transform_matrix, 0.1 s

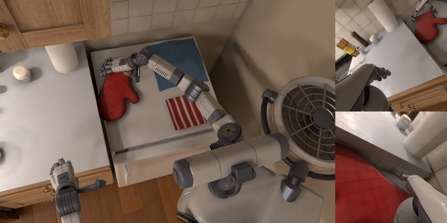R 597 -309 26, -1 -1 -100, 93 37 -1, 96, tips 14 -22 119, 25 134 107, 4 140 114, -16 136 106, -38 123 85. L 472 191 182, 0 0 -100, -82 57 0, 96, tips 15 12 123, 21 -106 124, 4 -106 125, -13 -107 122, -28 -104 102. Camera 228 232 1252, 7 -38 -92, -86 -48 14
right matrix: -0.367 0.930 -0.005 0.597 0.930 0.367 -0.007 -0.309 -0.005 -0.008 -1.000 0.026; gripper: 0.096; thumb: 0.014 -0.022 0.119; index: 0.025 0.134 0.107; middle: 0.004 0.140 0.114; ring: -0.016 0.136 0.106; little: -0.038 0.123 0.085
left matrix: -0.572 -0.820 -0.003 0.472 -0.820 0.572 0.003 0.191 -0.001 0.004 -1.000 0.182; gripper: 0.096; thumb: 0.015 0.012 0.123; index: 0.021 -0.106 0.124; middle: 0.004 -0.106 0.125; ring: -0.013 -0.107 0.122; little: -0.028 -0.104 0.102

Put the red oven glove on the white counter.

right matrix: -0.368 0.930 -0.005 0.597 0.930 0.368 -0.007 -0.309 -0.004 -0.007 -1.000 0.024; thumb: 0.013 -0.023 0.118; index: 0.025 0.136 0.106; middle: 0.004 0.140 0.113; little: -0.038 0.124 0.084
left matrix: -0.572 -0.820 -0.003 0.472 -0.820 0.572 0.003 0.191 -0.001 0.004 -1.000 0.181
